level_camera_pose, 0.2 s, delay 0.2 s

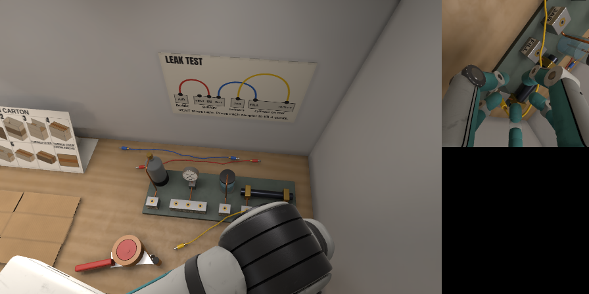R 171 900 226, -16 88 44, 36 -37 86, 38, tips 0 -27 147, 26 -9 147, 16 22 146, -16 22 147, -26 -9 147. Base. Camera 1069, 0 85 53, 100 0 0
R543725307484588544536463586038t500500500i500500500m500500500r500500500l500500500 B500500500

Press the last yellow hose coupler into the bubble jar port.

R532722303479594528545484588037t500501500i499500500m499500500r500499500l501500500
